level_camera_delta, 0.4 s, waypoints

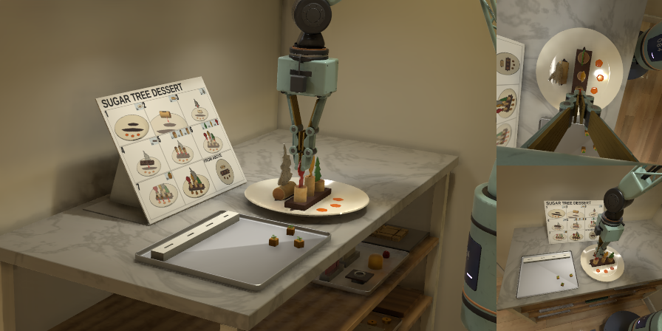R 146 486 1867, 0 100 -1, 89 0 -46, 1. Base. Camera 608, 1 26 97, 100 -4 0

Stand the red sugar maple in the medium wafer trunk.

R500503500500500500499 B500500500
